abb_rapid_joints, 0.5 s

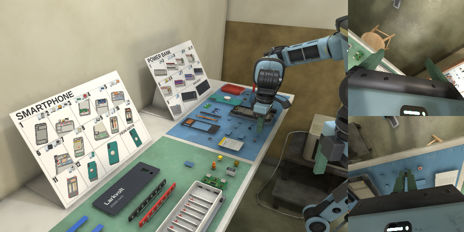R joints 82 40 -81 124 -114 94 -77, 361 -142 862, 0 0 -100, 36 93 0, 8. L joints 124 93 -90 138 -80 100 -119, 290 389 1041, 0 0 -100, -25 97 0, 110. Torso joints 454. Base. Camera 530 855 1418, 16 -87 -46, -98 -17 0
T_ROB_R: MoveAbsJ [81.6,39.8,-81.1,124.2,-114.0,93.7,-77.4], vmax, fine, tool0;
T_ROB_R: g_MoveTo 8.3;
T_ROB_L: MoveAbsJ [124.0,93.1,-89.9,138.3,-80.4,99.5,-119.2], vmax, fine, tool0;
T_ROB_L: g_MoveTo 110.0;
Set_torso [454.0];
Set_base [0.0,0.0,0.0];

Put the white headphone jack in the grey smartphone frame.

T_ROB_R: MoveAbsJ [83.7,49.3,-77.5,123.4,-109.1,92.4,-87.3], vmax, fine, tool0;
T_ROB_R: g_MoveTo 6.9;
T_ROB_L: MoveAbsJ [124.0,93.1,-89.9,138.3,-80.4,99.5,-119.3], vmax, fine, tool0;
Set_base [0.0,-0.1,0.0];
